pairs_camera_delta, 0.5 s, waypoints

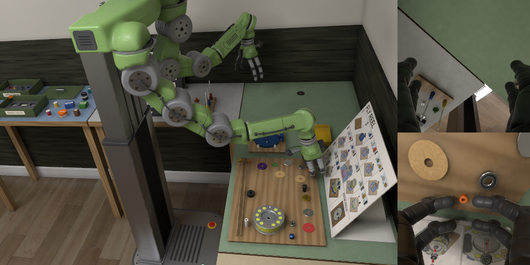R 453 146 1478, 32 76 57, -9 -58 81, 21, tips 18 -18 131, 18 18 131, -18 19 131, -18 -18 130. L 245 -293 1846, 12 81 58, 54 44 -72, 126, tips 18 74 147, 18 -74 147, -18 -74 147, -18 74 147. Base. Camera 1041, -12 -81 -58

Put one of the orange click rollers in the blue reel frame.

R: position x=+0 y=+0 z=+0 grip=-18 thumb thumb_x=+0 thumb_y=+9 thumb_z=+0 index index_x=+0 index_y=-9 index_z=+0 middle middle_x=+0 middle_y=-9 middle_z=+0 ring ring_x=+0 ring_y=+9 ring_z=+0 | L: position x=+0 y=+0 z=+0 rotation rx=+0.0 ry=+0.0 rz=+0.0 | base forward=+0 left=+0 turn_left=+0.0
